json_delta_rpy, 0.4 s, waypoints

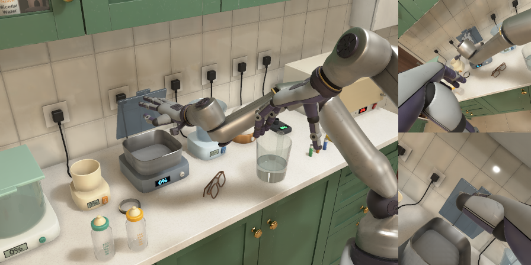R 710 -307 201, 37 -28 -88, 71 -53 47, 53, tips 59 97 82, 34 159 105, 5 174 105, -22 160 106. L 320 -30 387, 0 0 -100, -92 39 0, 106, tips 17 12 136, 28 -115 137, 5 -116 138, -18 -116 134. Camera 354 758 832, 18 -85 -50, -98 -21 -1

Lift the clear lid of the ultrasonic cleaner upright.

{"right": {"position": {"x": 35.0, "y": -38.1, "z": 8.0}, "rotation": {"roll": -1.6, "pitch": -2.5, "yaw": 2.1}, "grip": 0.46, "thumb": {"thumb_x": -0.5, "thumb_y": -0.1, "thumb_z": -0.8}, "index": {"index_x": 0.4, "index_y": 0.0, "index_z": 0.1}, "middle": {"middle_x": 0.0, "middle_y": -11.5, "middle_z": 13.9}, "ring": {"ring_x": 0.4, "ring_y": 0.1, "ring_z": 0.0}}, "left": {"position": {"x": 0.0, "y": -0.1, "z": 0.0}}}
